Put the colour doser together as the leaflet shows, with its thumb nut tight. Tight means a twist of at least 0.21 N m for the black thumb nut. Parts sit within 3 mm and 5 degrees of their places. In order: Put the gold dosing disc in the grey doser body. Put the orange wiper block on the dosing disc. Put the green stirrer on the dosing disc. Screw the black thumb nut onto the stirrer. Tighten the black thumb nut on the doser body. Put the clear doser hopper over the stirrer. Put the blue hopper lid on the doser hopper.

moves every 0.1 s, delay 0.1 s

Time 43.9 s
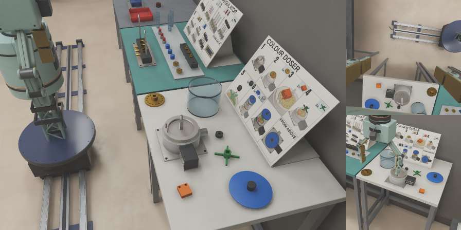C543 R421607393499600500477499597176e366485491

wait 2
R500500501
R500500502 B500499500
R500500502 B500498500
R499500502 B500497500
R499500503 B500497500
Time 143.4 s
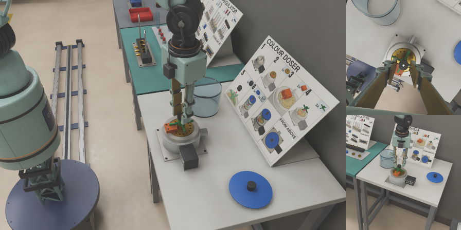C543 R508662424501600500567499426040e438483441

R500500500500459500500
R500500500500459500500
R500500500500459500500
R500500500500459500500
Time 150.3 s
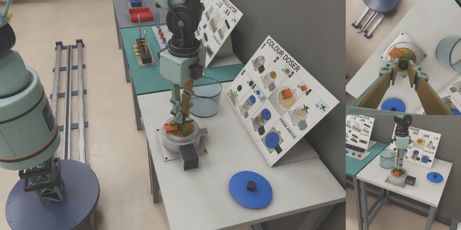C543 R509662424501600500575500566028e439483441

R500500501501534500500
R499500501500534500500
R500500501500534500500
R500500501500534500500
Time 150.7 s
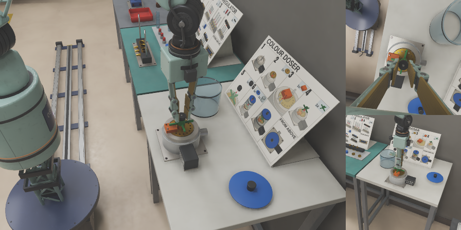C543 R508662424500600500598500522028e439483441

R500500501501530500500
R500500501501525500500
R500500501500519500500
R500500501500514500500
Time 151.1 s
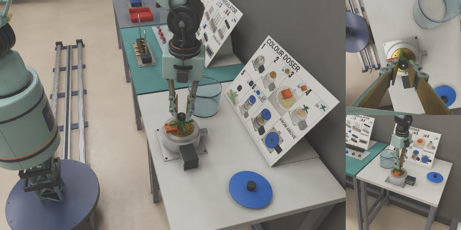C543 R508662424500600500598500482028e439483441

hold
R500500501501503499500
hold
hold
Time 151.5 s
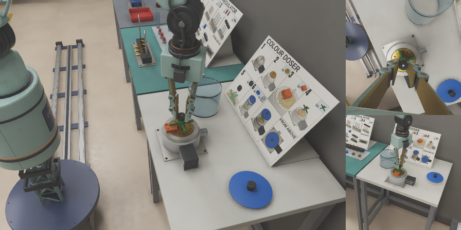C543 R508662424501600500596499474028e439483441

R500500501500503500500
R500500501500506500500
R500499501500509500500
R500499501500511500500
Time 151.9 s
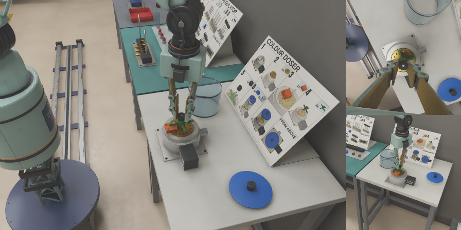C543 R508662424501600500595499469028e439483441

R500499501500512500500
R500499501500513500500
R500499501500514500500
R500499501501513500500
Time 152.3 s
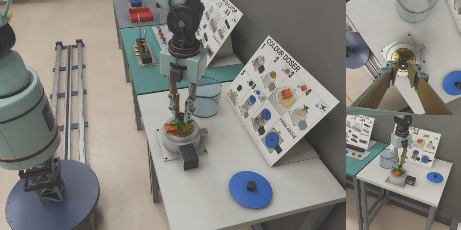C543 R508662424501600499589499454028e439483441

R500499500501511500500
R500499500501508500500
hold
hold
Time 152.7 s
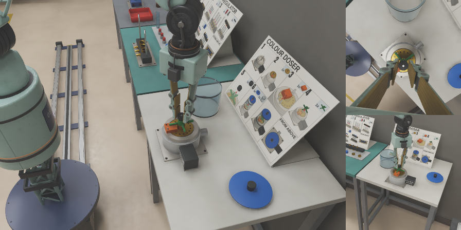C543 R508662424501600500582499443029e439483441

R499499500500504500500
R499499500500506500500
R499499500500507500500
R499499500500507501500
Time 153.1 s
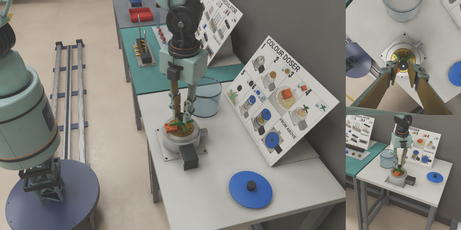C543 R508662424501600500579499439029e439483441

R499499500500507501500
R499499500500506500500
hold
R499499500500502500500
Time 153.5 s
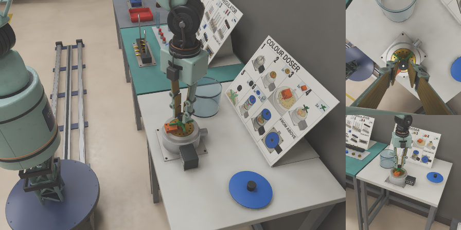C543 R508662424501600500575499433029e439483441

hold
hold
R499499500500503500500
R499499500500505500500
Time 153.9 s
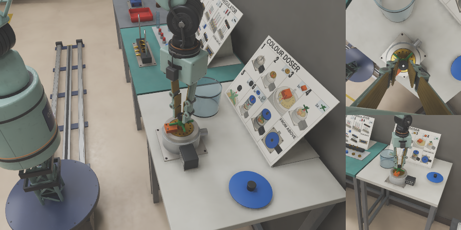C543 R508662424501600500574499433029e439483441

R499499500500507500500
R499499500500507500500
R499499500500506500500
R499499500500506500500
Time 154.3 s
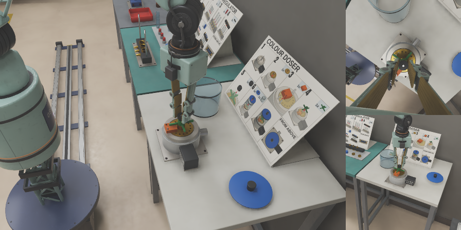C543 R508662424501600500568499427029e439483441

hold
hold
hold
R500499500500503500500
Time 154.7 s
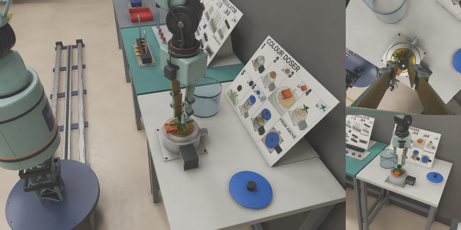C543 R508662424501600500565499424028e438483441

R500499500500505500500
R500499500500506500500
R499499500500506500500
R499499500500506500500
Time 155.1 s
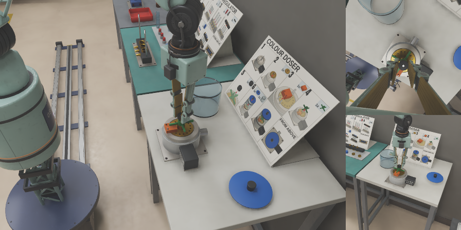C543 R508662424501600500559499420028e439483441

R500499500500506500500
hold
hold
hold
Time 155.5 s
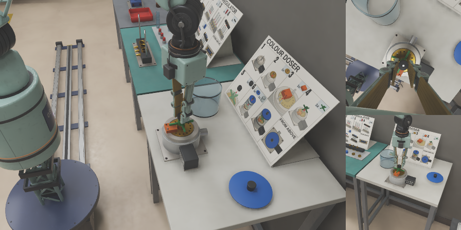C543 R508662424501600499555499416028e439483441

R500499500501502500500
R500499501500503500500
R500499501500504500500
R500499501500504500500
R499499500501504500500
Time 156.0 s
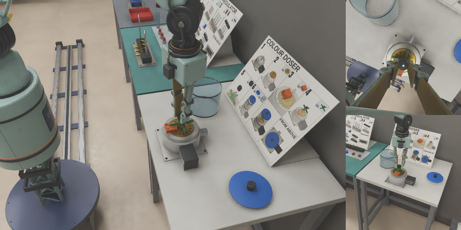C543 R508662424501600499551499414027e439483441

R499499500500504500500
hold
hold
hold
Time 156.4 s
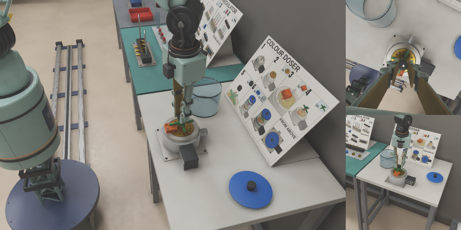C543 R508662424501600499548499412027e439483441

hold
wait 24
R499499500500503500500
R499499500500506500500
R499498500500508500500
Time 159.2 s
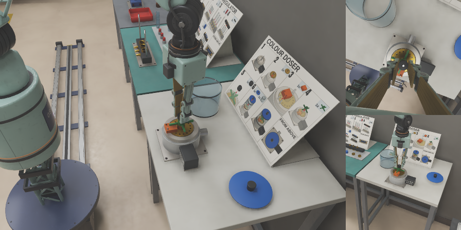C543 R508662424501600499546499411027e439483441

R499498501500509500500
R500498501500509500500
R500498500500508500500
R500498500500506500500
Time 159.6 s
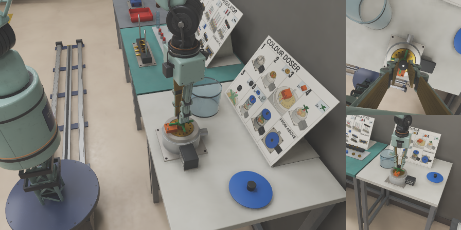C543 R508662424501600499537499407027e439483441

hold
hold
hold
hold
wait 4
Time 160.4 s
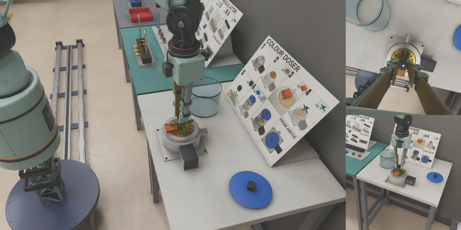C543 R508662424501600499534499406027e439483441

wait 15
R500498500500503500500
R500498500500504500500
R500498500500506500500
R500498500500506500500
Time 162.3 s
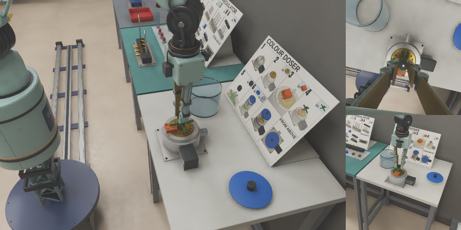C543 R508662424501600499532499405027e439483441

R500498500500506500500
R500498500500506500500
hold
hold
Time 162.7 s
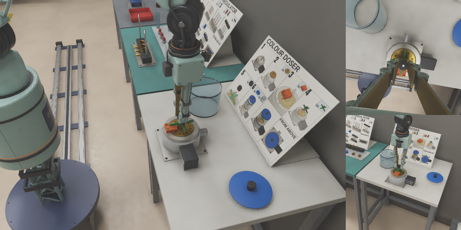C543 R508662424500600499527499404027e439483441

R500498500500503500500
hold
hold
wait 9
R499499500500501500519
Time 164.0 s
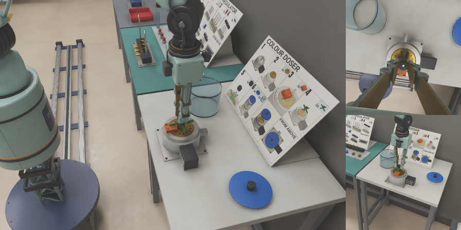C543 R508662424500600499526499403027e439483441

hold
hold
R500499500
R500500500500501500500
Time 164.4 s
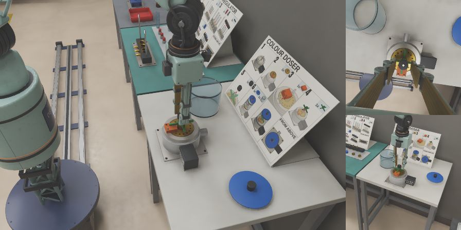C543 R508662424500600499525499403046e438483441

hold
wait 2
R500493501500500500503
R500486501500500500508
R500476500
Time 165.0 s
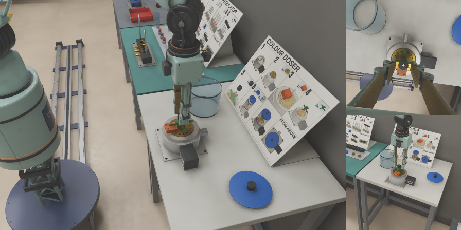C543 R508660425500600499525499403048e437481442

R502471501500500500520
R506468511
R511471523500500500530
R518483534
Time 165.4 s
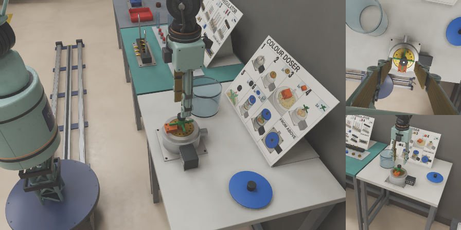C543 R509648427501600499525499403076e430476446

R521494540500500501531
R524502543
R523503544501501500531
R523502544
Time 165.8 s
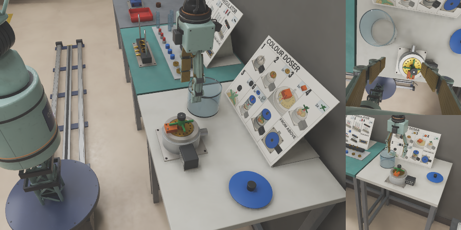C543 R518646444500600498524498403116e435479455

R523503544502500500531
R524504543501500500500
R523506542501500499523
R519517537
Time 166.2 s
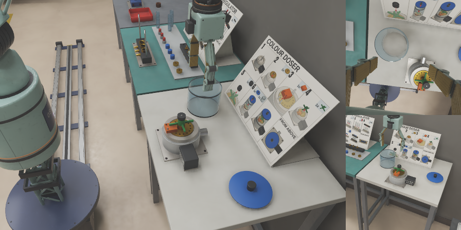C543 R527647462499600498523498403156e442483464

R515527529
R509534517
R504532509
R502526503
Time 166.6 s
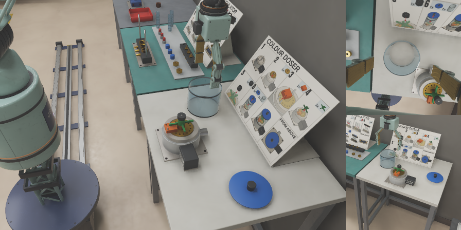C543 R532657472499600498524498403165e450490469

R501519501
R500510500
hold
hold
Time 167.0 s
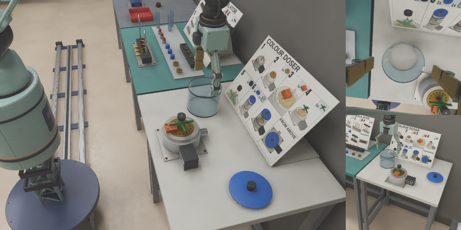C543 R533664473500600499524499403165e453493469

hold
R500502500
R500505500500500500497
R500509500
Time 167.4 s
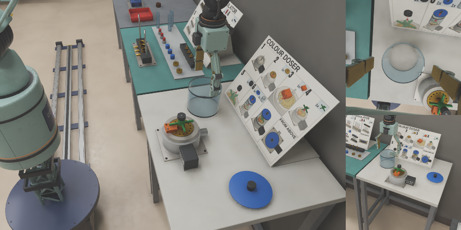C543 R533665473501600499524499403165e453493469

R500511500
R500514500500499500496
R500516500500499500497
R500516501
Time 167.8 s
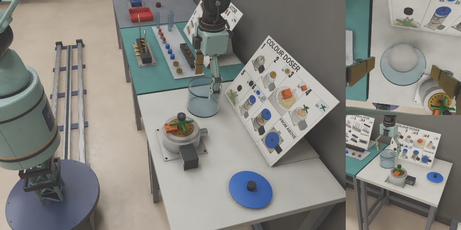C543 R533670473500600499524499403159e457496469

R499512501
R499509500
R500507500
hold
